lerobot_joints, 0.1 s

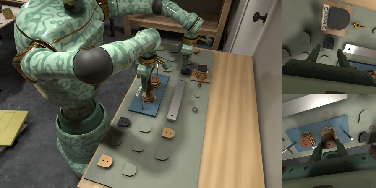R joints 126 20 -109 110 -97 87 -121, 433 -47 101, 0 0 -100, -1 -100 0, 44. L joints 97 37 -82 89 126 -118 91, 561 196 68, 0 0 -100, -1 -100 0, 55. Torso joints 241. Base. Camera 613 -673 686, -22 68 -70, 95 31 0
{"right_j1.pos": 126.1, "right_j2.pos": 19.8, "right_j3.pos": -108.8, "right_j4.pos": 110.3, "right_j5.pos": -97.0, "right_j6.pos": 87.2, "right_j7.pos": -121.1, "right_grip.pos": 40, "left_j1.pos": 97.5, "left_j2.pos": 36.7, "left_j3.pos": -81.6, "left_j4.pos": 89.5, "left_j5.pos": 125.6, "left_j6.pos": -117.7, "left_j7.pos": 91.3, "left_grip.pos": 50, "t1.pos": 241.0, "forward.pos": 0.0, "left.pos": 0.0, "turn_left.pos": 0.0}

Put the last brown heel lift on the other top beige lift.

{"right_j1.pos": 125.3, "right_j2.pos": 19.8, "right_j3.pos": -109.3, "right_j4.pos": 110.4, "right_j5.pos": -97.8, "right_j6.pos": 86.3, "right_j7.pos": -120.5, "right_grip.pos": 31, "left_j1.pos": 97.4, "left_j2.pos": 36.7, "left_j3.pos": -81.6, "left_j4.pos": 89.5, "left_j5.pos": 125.6, "left_j6.pos": -117.7, "left_j7.pos": 91.3, "left_grip.pos": 50, "t1.pos": 241.1, "forward.pos": 0.0, "left.pos": 0.1, "turn_left.pos": 0.0}
